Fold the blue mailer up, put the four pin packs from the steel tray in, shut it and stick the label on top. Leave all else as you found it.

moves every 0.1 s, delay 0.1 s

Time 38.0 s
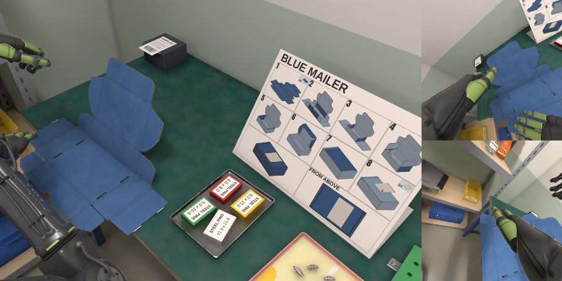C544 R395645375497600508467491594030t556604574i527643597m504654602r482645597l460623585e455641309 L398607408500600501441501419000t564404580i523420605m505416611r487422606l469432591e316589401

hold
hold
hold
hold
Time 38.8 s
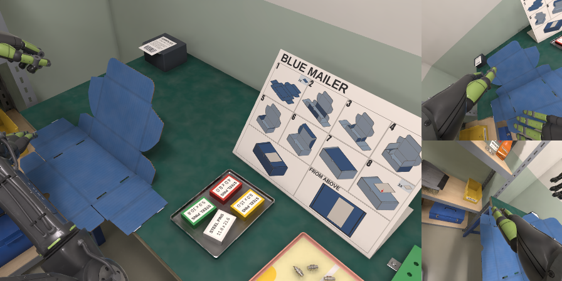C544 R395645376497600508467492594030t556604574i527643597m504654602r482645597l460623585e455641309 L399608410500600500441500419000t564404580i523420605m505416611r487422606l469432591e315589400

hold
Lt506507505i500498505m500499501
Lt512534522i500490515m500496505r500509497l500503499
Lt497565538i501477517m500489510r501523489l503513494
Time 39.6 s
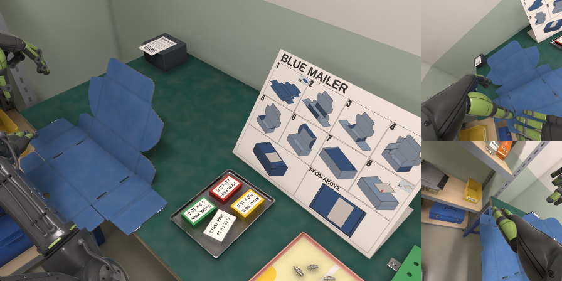C544 R395645376497600508467492594030t556604574i527643597m504654602r482645597l460623585e455641309 L399608410500600500441500419091t529501626i524394624m506395624r490459575l476458571e315589400

Lt491507497r500501494l502502493
Lt495503499
Lr500500498
Rt509494504i500496505m500498502r500499501 Lr500500499
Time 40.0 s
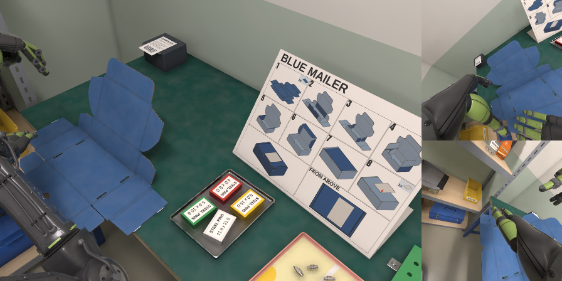C544 R395645376497600508467492594030t556604574i527643597m504654602r482645597l460623585e455641309 L399608410500600500441500419096t515512623i524396625m506394625r490460567l479461560e315589400

Rt522471519i499490511m501489510r501484513l500495505
Rt515441537i498476521m501472519r504433521l505464519
Rt483418544i497469521m502461519r507403490l514428505
Rt445415531m501470512r506421454l517427471
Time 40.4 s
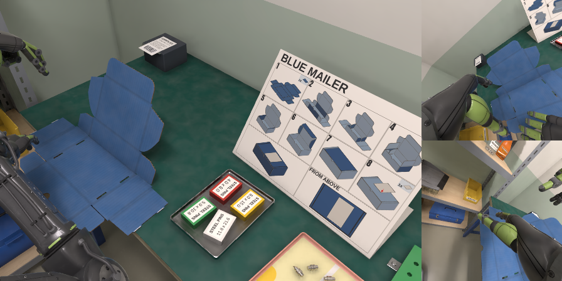C544 R395645376497600508467492594052t576562602i525626614m505633618r485597620l465599601e455641309 L399608410500600500441500419096t515512623i524396625m506394625r490460567l479461560e315589400

Rt446443513i499486507m501481504l508457457
Rt469469499r501494477
Rt489488497r501499493
Rt494495498r500500496l501500497
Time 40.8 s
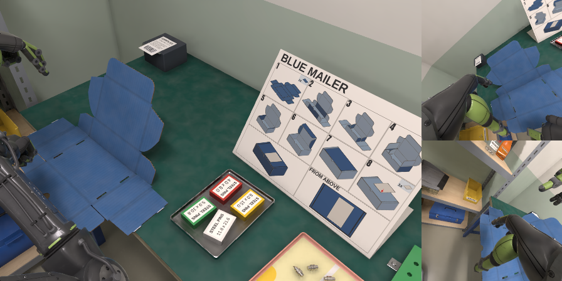C544 R395645376497600508467491594096t520490624i524606624m507607625r490540570l478539562e455641309 L399608410500600500441500419096t515512623i524396625m506394625r490460567l479461560e315589400

Rr500501497
R501499500t497501500i500499500m500499500 L500500499t500499500i500501500m500501500
R509499504500499500500 L500509498503502497500t500494502i500503501m500504501r500499498l500500499
R520499510499498500500t500502501i500498501 L499520497505505494500t500495501m500505500r500500499
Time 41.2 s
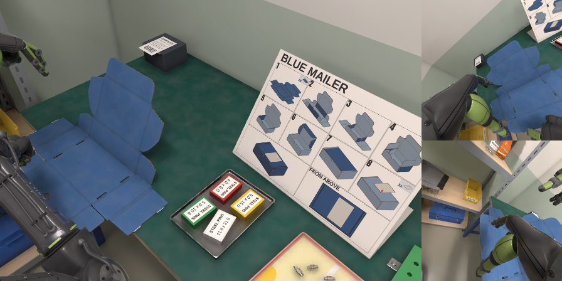C544 R396645377497600508466492594096t515488623i524605624m507606625r490540566l478539560e456640309 L399609410501600502440502420096t515511623i523399626m506395625r490460566l479461560e314590400

R530501517498498499500t500502501m500498500 L498531496507507491500t500491502i500501500m500505500r500500499
R537502521498497499500t500504501i500497501m500496500 L498539494509509489500t500484503i500506501m500507500r500500497l500500498
R539504523498496499500t500506502i500495502m500497501 L497542492510510488500t500497500i500501499m500504500r500500501l500500501
R539506523498496499500t500503500i500496500m500496500 L496541491511511488500i500502498m500505500
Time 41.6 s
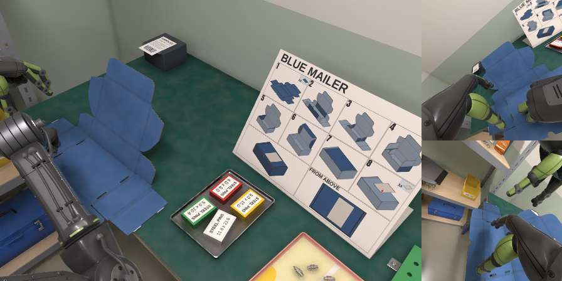C544 R409646384498600505463495593095t515492624i524602625m506603625r490540566l478539560e461637308 L399623409515598512434518428079t515499626i523407628m506402625r490460564l478461558e305600398

R539509522499497499500t500508502i500497501m500496500r500500499l501501499 L495541489511510488500m500504500r500500502
R539511522499497500500t500502500i500501499r500500501l501500500 L493541486510510488500t500497499i501503498m500505500e463527477
R539512523498497499500i500503498m500497500r500500501 L491540483510510488500t500494499i501501499m500505500e463524474
R537511522498497499500t500499499 L488539481510510487500t500493500i500504500m500505500
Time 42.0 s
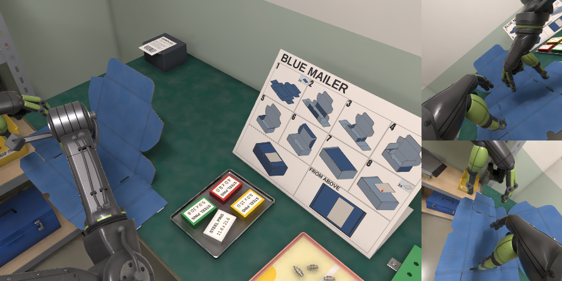C544 R426651395498600502458498591085t515498626i523597627m506599625r490540566l479539560e466632308 L397641404534591523429541443077t515500625i524408626m506408625r490460566l478461560e289613389

R529509517499497499500m500498500 L485537479510510487500t500497500i500505500m500505500
R519507511i501504498 L483533477510510488500t500497500i500505500m500505500
R509503505i501504498 L485523479509508491500i500504500m500504500
R503500501t500503500i500506498m500498500r500500499 L488514484506506494500t500497500i500503500
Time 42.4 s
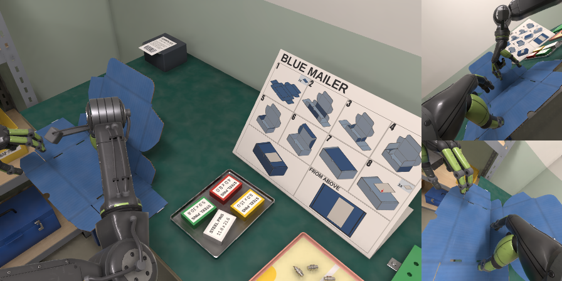C544 R437655402499600500455500589084t515497625i523595627m506596625r490540567l479539560e467629311 L391656395554579529431562462065t515494625i524414625m506415625r490460566l478461560e272625371

R501499499500500500500t500512501i500502499m500494500r500500497l500501498 L494506492503503497500t500497500
Rt500499500i500504498m500501500r500500499l500501500 Lt500497500i500502500m500502500l501500499
Rt500496499i501504498m500502500r500500501 Lt500490499i499506499m500506499r500500497l501500497
Ri501505498l500500501 Lt500498500i500502500m500502500r500500499l500500499
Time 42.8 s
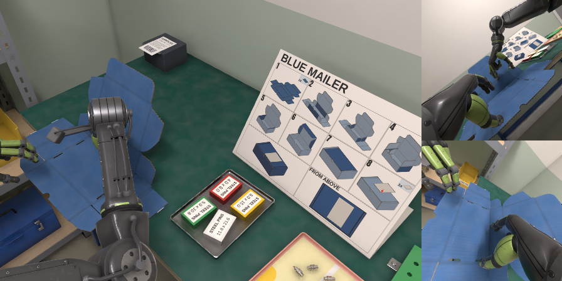C544 R437655402499600500454500589078t515501625i523595627m506594625r490540565l479539559e467628311 L389658393557577530432564466059t515491625i524417625m506417625r490460566l479461559e269627367

Rm500501500 Lt500502500i500498500m500498500r500500501l500500501
Ri500504498 Le499508492
Rt500501500i500506498 Le499516483
Rt500510501i500504499m500495500r500500498l500500499 Le500520479
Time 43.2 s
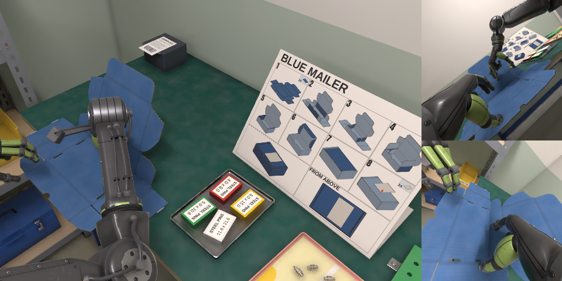C544 R437655402499600500454500589083t515497624i523595627m506596625r490540566l479539560e467629311 L389658393557577530432564466059t515490625i524416625m506416625r490460566l479461560e269628366

Rt500500501i500505498m500501500r500500499l500499500 L500499499e502520478
Rt500497500i500503498m500501500r500500501 Le503519478
Rr500500501 Le504518479
Ri501503498 Le505517479
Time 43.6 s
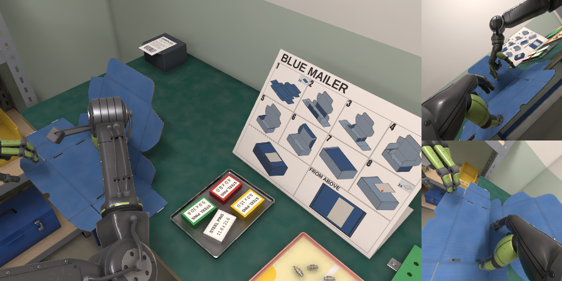C544 R437655402499600500455500589082t515498625i523596627m506596625r490540566l478539560e467629311 L389658393557577530432564466060t515491625i524416625m506416625r490460566l479461560e270636357

Ri501504498 Le507517478
Ri501504498 Le508517478
Rt500504501i500507498m500498500 Le510517477
Rt500512501i500503499m500494500r500500498l501501498 Le512517476
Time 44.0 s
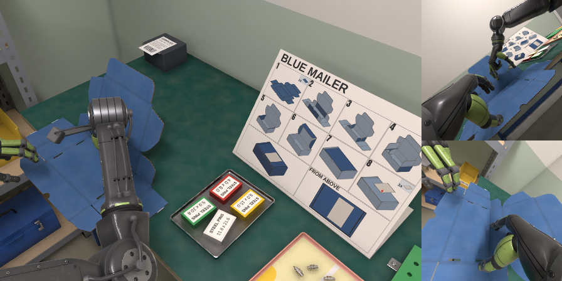C544 R437655402499600500455500589083t515497624i524595627m506596625r490540566l478539560e467628311 L389658393557577530432564466060t515491625i524416625m506416625r490460566l479461560e273643348

Rt500519501i500498501m500491500r500500497l501500497 Le514517475
Rt501517500i500496501m500492500r500500497l501501497 Le517518473
Rt500489499i500502498m500506500r500500502l500500502 Le520518471
Ri500503498r500500502l500500502 Le524518470
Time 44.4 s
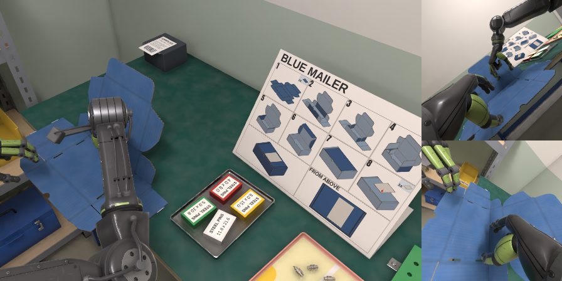C544 R437655402499600500455500589060t516515626i523594628m506587625r490540563l479539557e467629311 L389658393557577530432564465060t515491625i524416625m506416625r490460566l479461560e279651337

Ri500503498r500500502 Le529517468
Ri501504498l500500501 Le532515468
Ri501504498 Le522509480
Ri501504498
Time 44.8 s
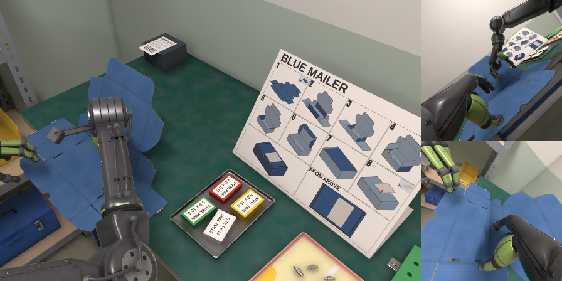C544 R437655402499600500454500589082t515498625i523593628m506596625r490540566l479539559e467628311 L389658393557576530432564466060t515491625i524416625m506416625r490460566l479461560e291658324

Ri500504498
Ri500504498
Ri500504498
Ri500504498e496504501
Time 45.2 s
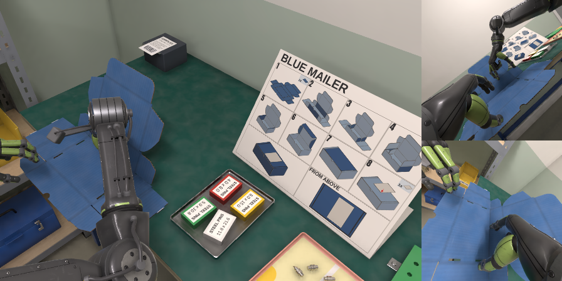C544 R437655402499600500455500589082t515497625i523593628m506596625r490540566l479539560e467629311 L389658393557577530432564466060t515491625i524416625m506416625r490460566l479461560e293658322

Ri500504498e487512502
Ri501504498e479518504
Ri501504498e475519505
Ri501505498e474518506
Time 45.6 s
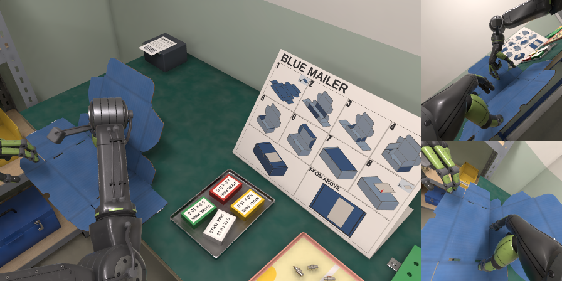C544 R437655402499600500454500589082t515497625i524592628m506596625r490540566l479539560e460635312 L389658393557577530432564466060t515491625i524416625m506416625r490460566l479461560e293658322

Ri500505498e473516507
Ri500505498e474513507
Ri500504498
Ri500504498
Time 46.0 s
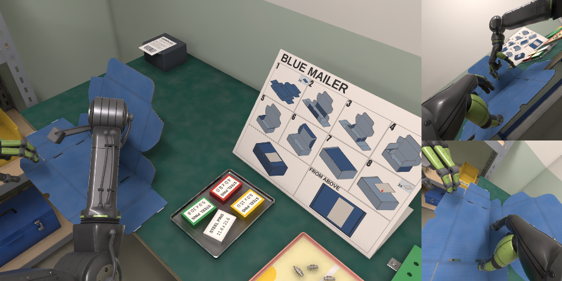C544 R437655402499600500454500589082t515497625i523593628m506596625r490540566l479539560e450640314 L389658393557577530432564466060t515491625i524416625m506416625r490460566l479461560e293658322

Ri501504498
Ri501504498
Ri501504498
R499503499i500504498
R499514499i500504498e505501493
R499525499i500504498e506504489
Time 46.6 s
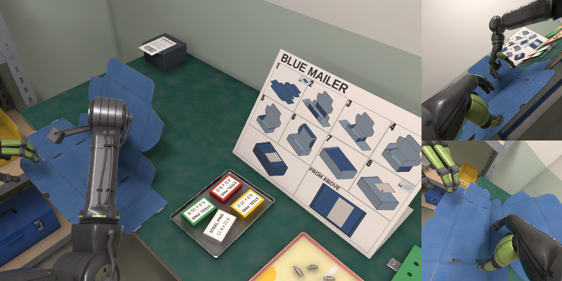C544 R437656402499600500455500589082t515497625i524592628m506596625r490540566l479539560e450641314 L389658393557577530432564466060t515491625i524416625m506416625r490460566l479461560e293658322

R499530498i500505498
R497529498i500505498 L499502499
R498522499i501505498 L498512499500500499500
R499518499i501504498 L498523498
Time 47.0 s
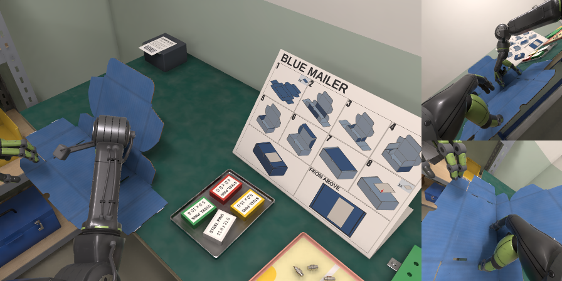C544 R437668401499600499455500589082t515497625i523593628m506596625r490540566l479539560e451643310 L389658393557577530432564466060t515491625i524416625m506416625r490460566l479461560e293658322

R499516499i501504498 L498528498500501500500e489496500
R500519498i500508497 L503526502
R501520497i500508497 L518518514
L529507522
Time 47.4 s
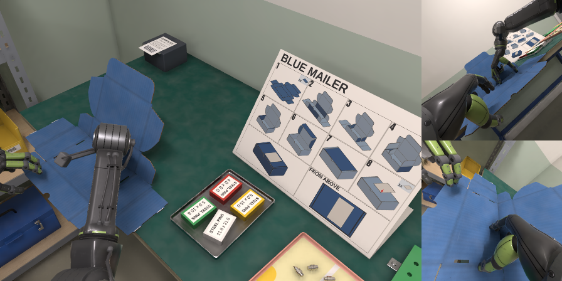C544 R436671402500600502455498589082t515496624i523591628m506594625r490540566l479539560e450644309 L389669392558576529432565466060t515491625i524416625m506416625r490460566l479461560e289657323

R501520497498500500500i501508497 L523492517499500502500
Ri501508497 L512480509498500505500t500499500i500501500m500501500
L508473508497500507500t500491500i500503500m500503500r500500498l500500499
Rt500503500i500511497m500501500 L511473512495500509500t500481499i500507500m500506499r500500497l501500497e526501523
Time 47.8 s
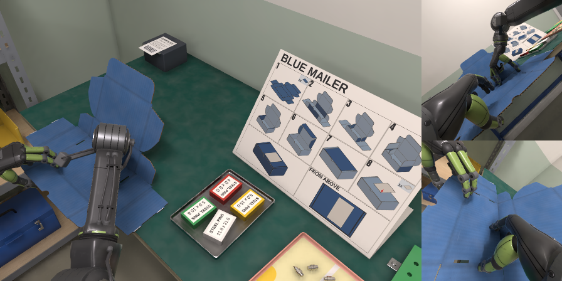C544 R436671402500600502455499589082t515496624i523592628m506594625r490540566l479539560e450644309 L397667398555578528429562466064t515495624i524416625m506416625r490460566l479461560e300660328

Rt501510501i500508498m500498500r500500499l500500498 L515476518494499511500t501469496i499512499m500511498r500500497e523496541
Rt501517501i500504499m500495500r500500497l501500497 L518481523494499513500t501470496i499511499m500510498r500500497l501500497e525492549
Rt501517502 L519490526493500514500t502470493i499510498m500510498r500500497l501500497e526487551
Rt501514502i501504499m500496501r500500497l501501497 L520496526493500514500t501483496i500503500m500503500r500500497e524482550
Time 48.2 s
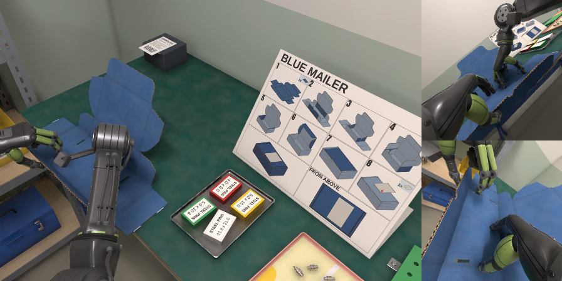C544 R436671402500600501455499589082t515497624i522593628m506594625r490540564l479539558e450644309 L402659404542588522421547461036t516478624i523428625m506427623r490460563l479461557e310659343

Rt501511502i501505499m500498501r500500497 L518504525493500514500t498507502i501497502m500498503r500500499l500500499e522482542
Rt501510501m500499501r500500497l500500498 L515510522494500513500t497510503i501496502m500497503r500500505l499500505e521484531
Rt500511501m500498501r500500497l500500498 L511513517495500511500t497502501i501500500m500500501r500499505l500500504e513485525
Rt500513501i501503499m500497500l500500498 L507514513496500508500t499494499i500503499m500502499r500499501l500499501e505487520
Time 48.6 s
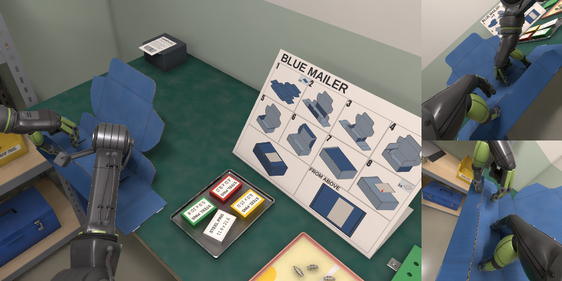C544 R436671402500600501455499589081t515498625i522594628m506593625r490540561l479540555e450644309 L408660413523596512413526457032t517475624i523428626m506428625r490460562l479461556e320652361

Rt500512501r500501497l500501498 L504513510498500504500e502493511
Rt500511501i501503499l500501498 L503511508t498493499i500502500m500502500r500500498e501498503
Rt500508501i501503500m500500501 Lt497491499i500502500m500502500r500500498l500500499
Rt501505501i501504500m500501501r499502499l500501499 L502510505t496490498i500502499m500502499l500500498
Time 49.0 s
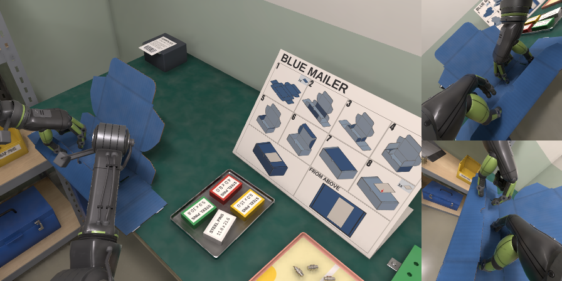C544 R436671402500600501455499589080t514499624i522596627m506593625r491541557l479541552e450644309 L410663416516598508412518457030t519475624i523431625m506430624r490460563l479460557e322648367

Rt501504501r499502500l500500501 Lt496488497i500503499m500503499r499499498
Rt501503501i501503499m501502501r500501502l500500502 Lt497487497
Rt501505501r500499503 Lt497486497i500502500m500502500r500499498l501499498
Rt501507501i501501500m501502501 Lt496485497i499502500m500502500r500499498
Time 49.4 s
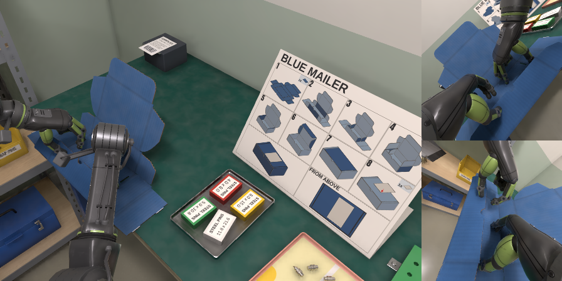C544 R436671402501600501455499589082t514497624i523598627m505591624r490542558l478541553e450644310 L410663416516598508412518456026t520474624i523434624m506433624r490459561l478460555e322648367

Rt501510501m501501501r499500500 Lt496484497i499502500r500499497l500499498
Ri500501500r500501498l500500499 Lt495501500i500496501m500497501r500501500l500501500
Rl500500498 Lt494501500r500502506l501502505
Rt501509501r500501498 Lt493501500m500497501l500502506
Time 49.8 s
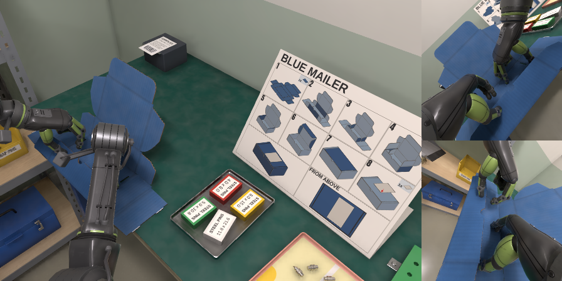C544 R436671402501600501455499589082t514497624i523598627m506591624r490542558l478541553e450644310 L410663417516598508412518456027t520475624i523434625m506433624r490459559l478460554e322647367

Rt501508501i500501500m500501501 Lt492499501
Rt500507501m500502501l501500500 L500510503t491498500r500500502l500500502
Rt500506501r500500501l501500501 Lt491497500
Ri500501500 L499508502t490502499i501495500m500495500
Rt501505501r500499502l500500502 L495501499t490503499
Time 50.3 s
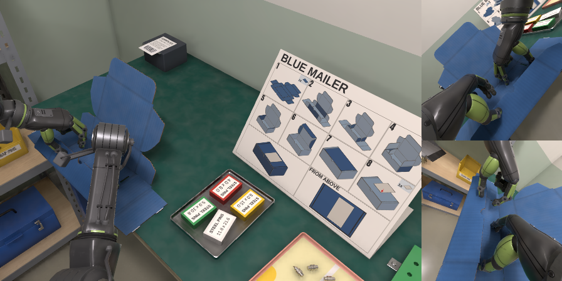C544 R436671402501600501455499589083t514497624i523598627m506592624r490543557l478541552e450644310 L410663416516598508412518456031t519477625i523432625m506431625r490460565l479461559e322647367

Ri500502499m501503501r500499502l500499502 L491494495500497501500t490508499i500492500m500492500
L489489490499491501500t494512499i500490500m500490500
Rt500507501i500502499m500503501 L485486488499486502500t497508499i500495500m500495500
L480480490498485503500t500504499
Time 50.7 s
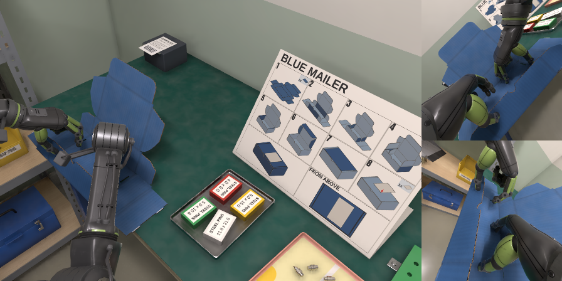C544 R436671402500600501455499589082t515496624i523597627m506590624r490541560l478540554e450644310 L407660414514599509414516451048t509485624i524422625m506422625r490460566l479461559e321649365

L475475496498486502500t504497500m500500501
L469481505498487502500t506485500i499505500m500505499r500500499l500500499
L464491513498488502500t506475497i499510499m500510498r500500497l501500497
R501519496 L463499518498488502500t503496501i500505500m500505500r500500501l501500500
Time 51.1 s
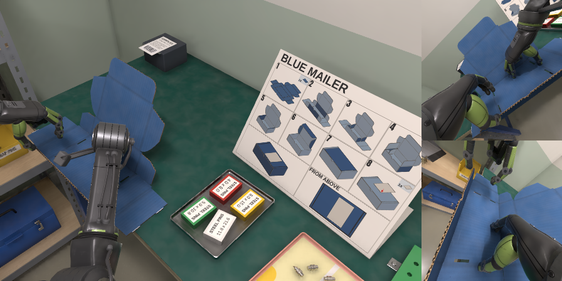C544 R436671402500600501455499589082t515496624i523597627m506590624r490541560l478540554e450644310 L396652412509599509426513434048t512485624i524422625m506421625r490460565l479461559e318649364

L469503518498489502500t501503501i500500501m500499501l500500501
L483503511t501494499i500505499m500505499r500499500l500499500
L495501504500498501500t501500500i500501500m500501500r500499500l500500501
L501500501t500504501
